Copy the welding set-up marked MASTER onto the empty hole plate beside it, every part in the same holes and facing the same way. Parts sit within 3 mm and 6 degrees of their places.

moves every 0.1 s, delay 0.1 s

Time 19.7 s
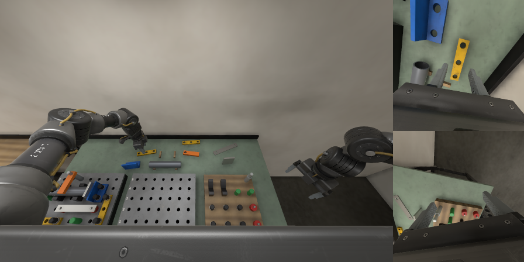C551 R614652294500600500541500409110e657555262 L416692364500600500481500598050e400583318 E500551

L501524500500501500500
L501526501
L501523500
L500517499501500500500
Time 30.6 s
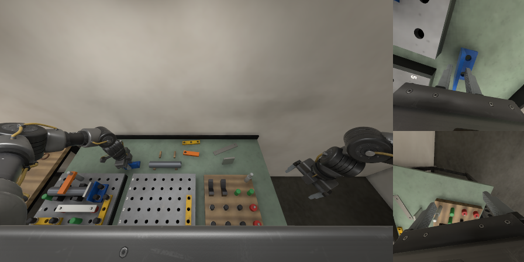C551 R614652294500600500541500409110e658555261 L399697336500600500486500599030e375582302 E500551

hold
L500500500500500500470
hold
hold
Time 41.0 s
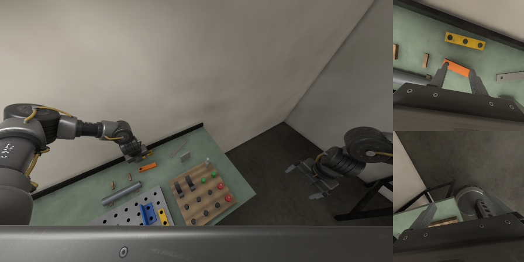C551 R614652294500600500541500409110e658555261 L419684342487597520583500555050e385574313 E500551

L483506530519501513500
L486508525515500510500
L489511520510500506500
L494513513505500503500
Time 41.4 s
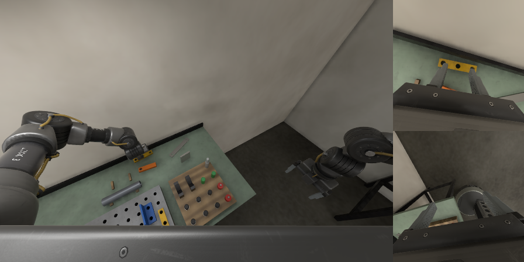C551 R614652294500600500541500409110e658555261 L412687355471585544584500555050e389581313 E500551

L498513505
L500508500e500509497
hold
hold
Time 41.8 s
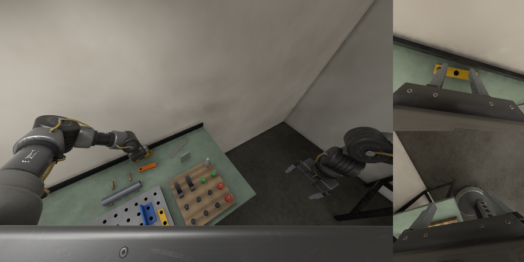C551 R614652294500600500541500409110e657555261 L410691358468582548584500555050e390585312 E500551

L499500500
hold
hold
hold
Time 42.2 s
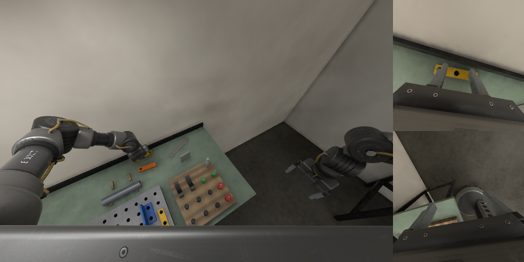C551 R614652294500600500541500409110e658555261 L410691358468582548584500555050e390586312 E500551

L500509500
L500517501
L500520501
L500517501
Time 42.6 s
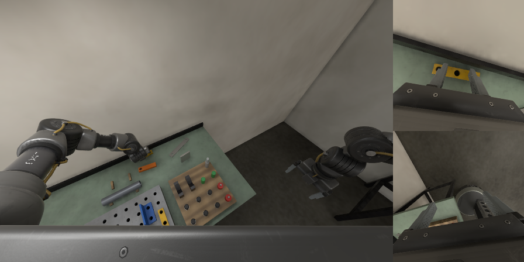C551 R614652294500600500541500409110e658555261 L410696358468582548583500555050e391588312 E500551

L500510500
L500503500e499504497
hold
hold
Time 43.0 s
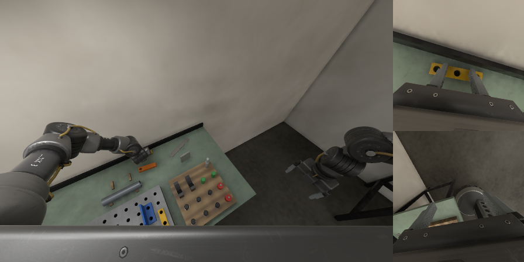C551 R614652294500600500541500409110e657555261 L410700358468582548584500555050e393592311 E500551

hold
L500502500
L500503500
L500504500
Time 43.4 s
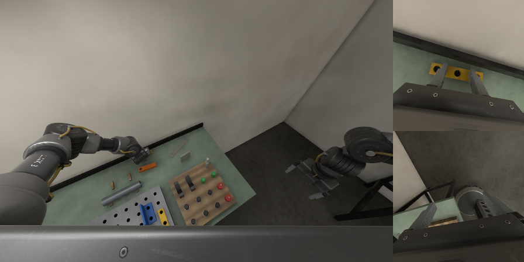C551 R614652294500600500541500409110e658555261 L410701358468582548584500555050e393592311 E500551

L500504500
L500505499
L499507499
L499501501500500500500
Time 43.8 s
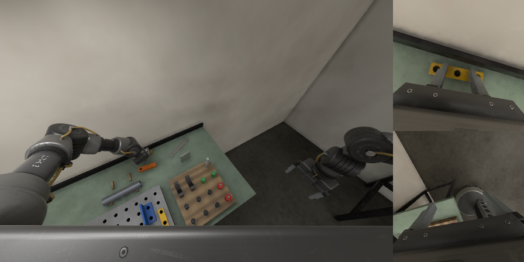C551 R614652294500600500541500409110e657555262 L410701359468581548584500555050e393593311 E500551

L500501500
hold
hold
hold
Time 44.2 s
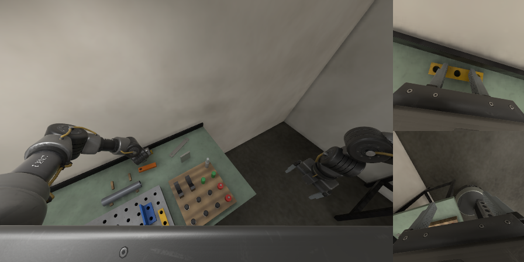C551 R614652294500600500541500409110e658555261 L410701359468581548584500555050e393593311 E500551

hold
hold
L500503499
L500504499
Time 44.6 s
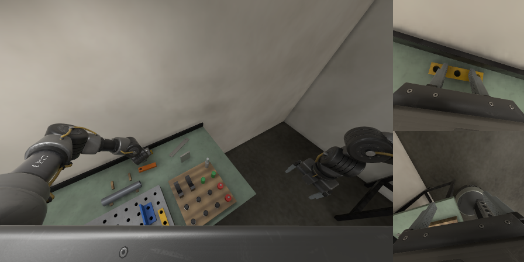C551 R614652294500600500541500409110e657555261 L410701359468581549584500555050e393593311 E500551

L500505498
L501506497499500499500
L503507494
L504507491
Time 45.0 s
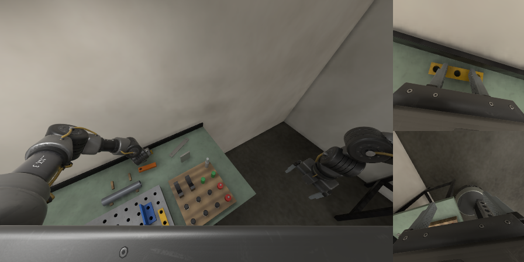C551 R614652294500600500541500409110e657555262 L410701359468581549584500555050e393593311 E500551

L506507489
L506507489
L506507488
L506507488
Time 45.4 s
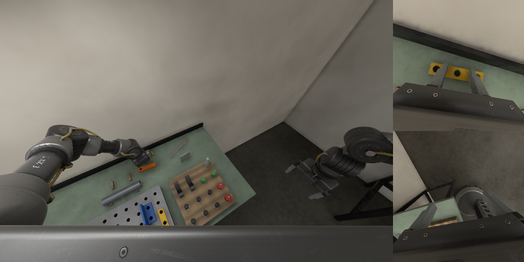C551 R614652294500600500541500409110e657555262 L412701356468581549584500555050e393594311 E500551

L505507489
L505507489
L504507491
hold
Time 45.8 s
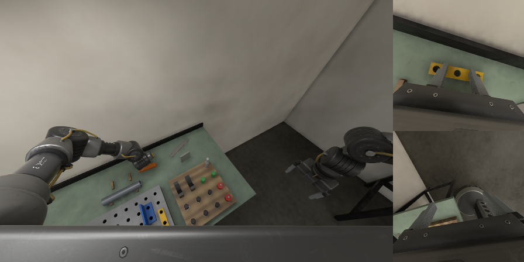C551 R614652294500600500541500409110e657555262 L414701352468581549584500555050e393595310 E500551

hold
L500499499499500499500
L500495497498500499500
L499486499
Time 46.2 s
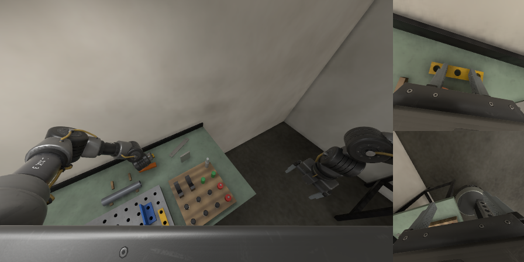C551 R614652294500600500541500409110e657555261 L415700351468581549584500555050e393595309 E500551

L500480499
L501481500
L500488500
L500494501
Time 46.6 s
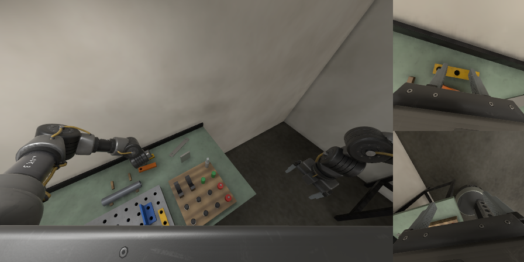C551 R614652294500600500541500409110e658555262 L415693351468582548584500555050e389591309 E500551

hold
hold
hold
hold
L504498493
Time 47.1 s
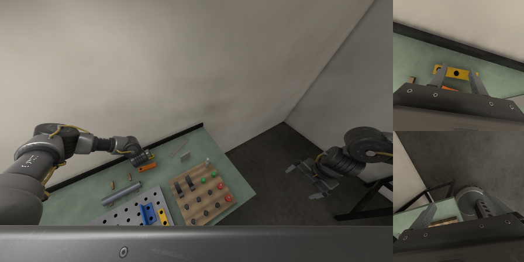C551 R614652294500600500541500409110e658555261 L415693351468582548584500555050e389590309 E500551

L508497486499502500500
L511496483497509498500
L511495484494518497500
L509497488490528496500e473480489
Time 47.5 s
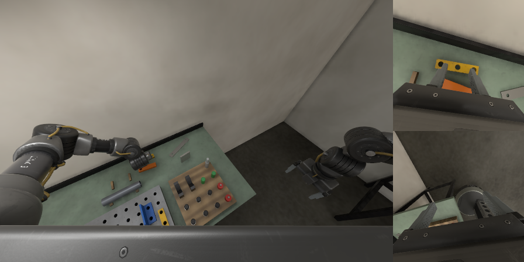C551 R614652294500600500541500409110e657555261 L418691346472583548587500550050e387590309 E500551

L507499493486534495500e468484482
L505500496485537497500e475485486
L504499497486537498500e487484495
L503499497486537500500e495488500
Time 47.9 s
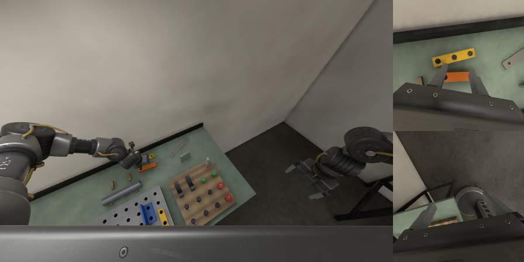C551 R615652294500600500541500409110e658555262 L421691342497592539600501506050e377582304 E500551

L503499497486537503500
L501499496486536505500
L499498497487537507500e516494515
L497498498488536508500
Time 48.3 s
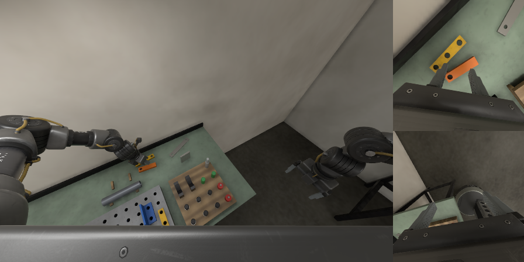C551 R614652294500600500541500409110e658555261 L422690341508598517588501453050e378577307 E500551

L496498501490532508500e522498517
L491496513494522507500e517500512
L487495521497511504500
L487496521
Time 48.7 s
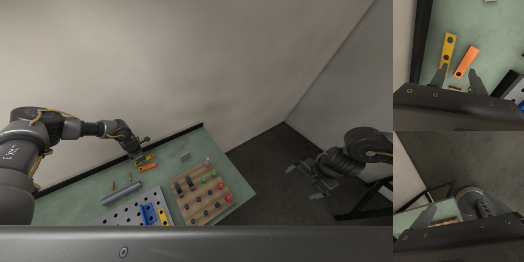C551 R614652294500600500541500409110e657555261 L420689342501600501558500419050e386576313 E500551

L490500517
L494507509
L498511503
L500508500
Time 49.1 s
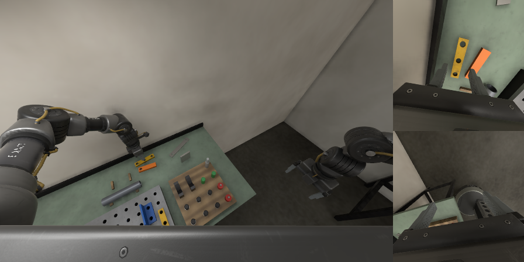C551 R614652294500600500541500409110e658555261 L416689350500600500556500417050e389577315 E500551

hold
hold
hold
hold
L500508500
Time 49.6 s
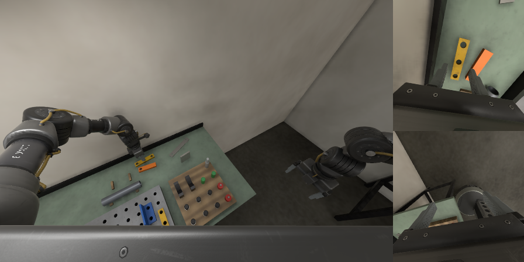C551 R614652294500600500541500409110e658555261 L416691350500600500556500417050e390578315 E500551

L500516500500501500500
L500523499
L500527500
L501524500
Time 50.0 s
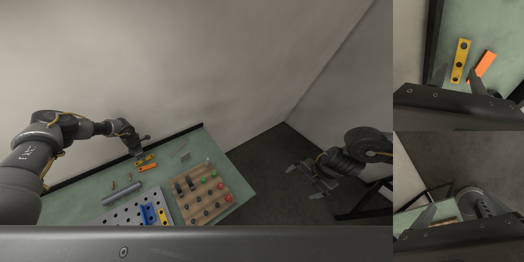C551 R614652294500600500541500409110e657555261 L415697350500600500555500416050e392583315 E500551

L501517500
L500508500
hold
L500500500
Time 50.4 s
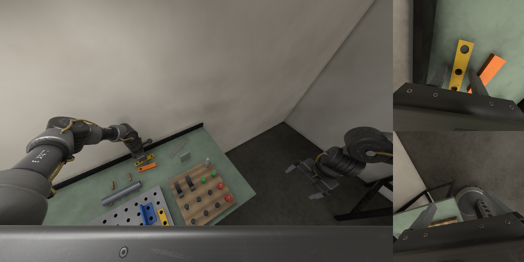C551 R614652294500600500541500409110e658555261 L416705349500600500555500416050e396589314 E500551

L500500500500500500464
hold
hold
hold
hold
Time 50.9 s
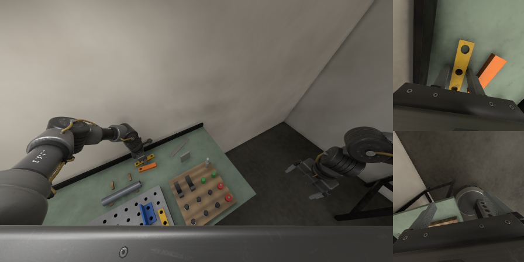C551 R614652294500600500541500409110e658555261 L416705350500600500555500416033e396589314 E500551

hold
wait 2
L500492499
L500482497
L502471487501502500500
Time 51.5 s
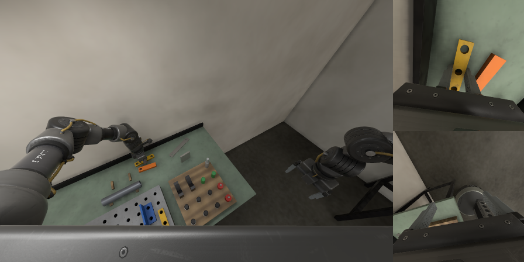C551 R614652294500600500541500409110e658555261 L416704349500600500555500416028e396588314 E500551

L504463472500504500500
L505460459500506500500
L507461450499508500500
L508462446499510500500
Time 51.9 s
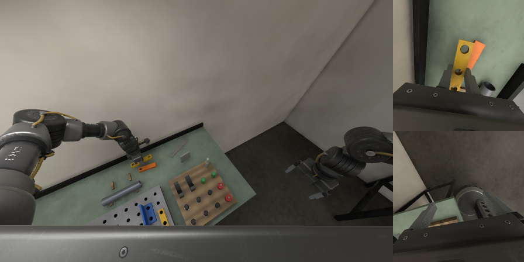C551 R614652294500600500541500409110e658555261 L417690339500600501550501414028e384577311 E500551

L507464448499510500500e477476487
L506468454499509500500e483479490
L506473460499507500500
L504482472499504500500e491496492
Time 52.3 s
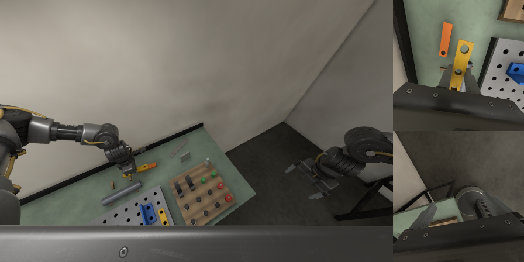C551 R614652294500600500541500409110e658555261 L420675317500600501538501407028e373567305 E500551

L502489483e493504492
L501495492
hold
hold
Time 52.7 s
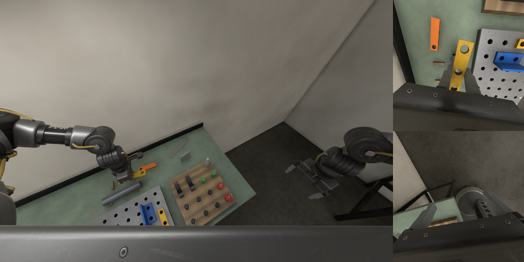C551 R614652294500600500541500409110e658555262 L421670309500600500534500406028e370567302 E500551

hold
hold
B494500502
B482500506
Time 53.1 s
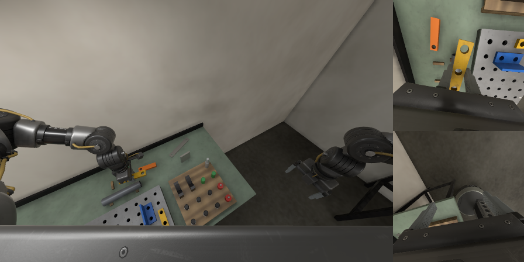C551 R614652294500600500541500409110e657555261 L421670309500600500534500406028e370567302 E500551

B470500511
B459499515
B449499519
B442499520
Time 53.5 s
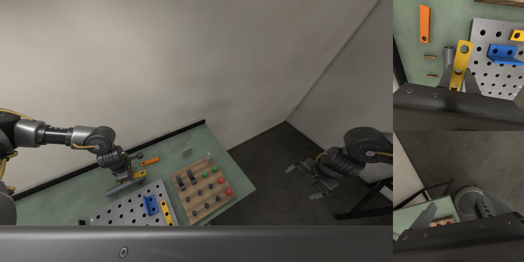C551 R614652293500600499541500409110e657555260 L421670308500600499534500406028e370567301 E500551

B439499521
L500499500 B437499522
L500499501 B437499522
R500500500 B441499521
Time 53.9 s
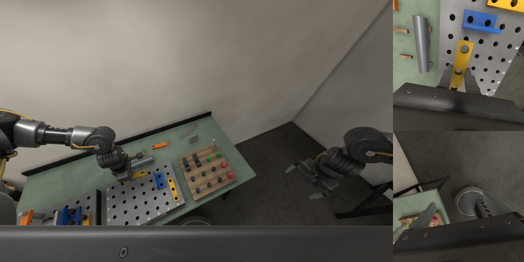C551 R615652294500600500541500409110e658555261 L421670309500600500534500406028e370567302 E500551

B448499518
B456499515
L501500503 B466499511
B477500507
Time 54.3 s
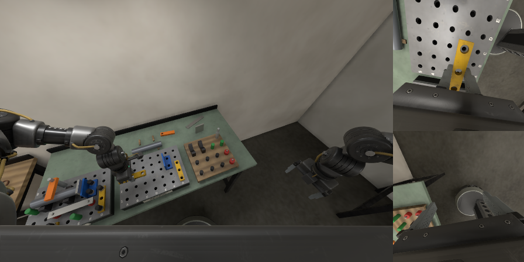C551 R615652295500600500541500409110e658555263 L421670310500600501534501406028e371567304 E500551

B491500502
R501501502
hold
hold
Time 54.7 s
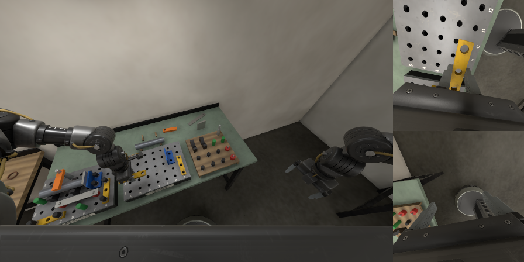C551 R614652294500600500541500409110e658555262 L421670309500600500534500406028e370567303 E500551

hold
hold
hold
hold
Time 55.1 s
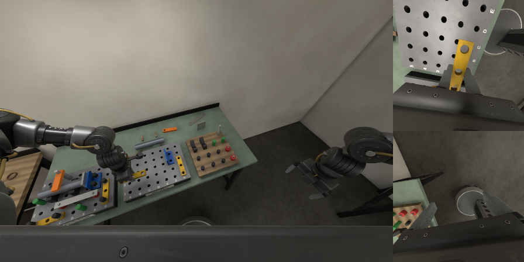C551 R615652294500600500541500409110e658555262 L421670309500600500534500406028e370567303 E500551

hold
hold
hold
L501504496
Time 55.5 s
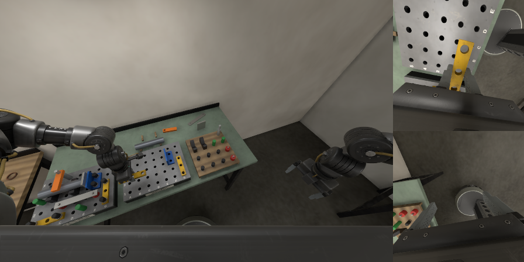C551 R614652294500600500541500409110e658555261 L421670309500600500534500406028e370567302 E500551

L502512493
L503524488
L504533484
L504534484
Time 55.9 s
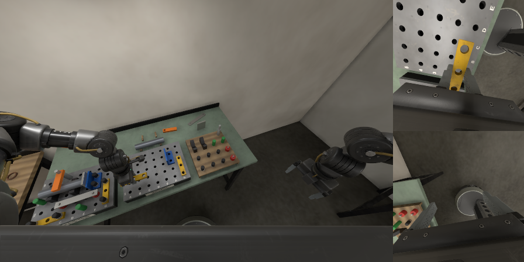C551 R614652294500600500541500409110e658555261 L422675306500600500534500406028e371571302 E500551

L503529487
L502521492
L501513497
L500506500
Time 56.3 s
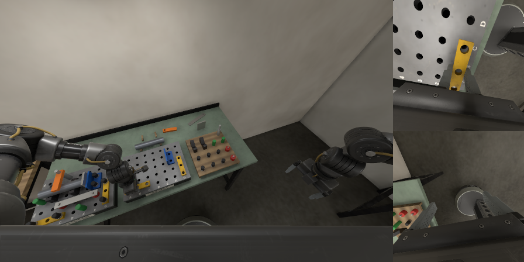C551 R615652294500600500541500409110e658555261 L423688301500600500534500406028e373582301 E500551

hold
hold
hold
hold
L501500500
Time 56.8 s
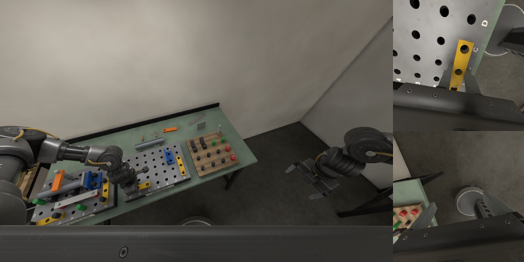C551 R614652294500600500541500409110e658555261 L423690301500600500534500406028e373583300 E500551

L501502500500501499500
L501504500
L500504500
L501504500
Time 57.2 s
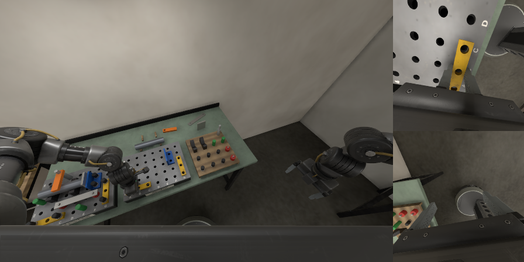C551 R614652294500600500541500409110e658555261 L424692301501600500534500406028e373584300 E500551

L501504500
L500503500
hold
hold
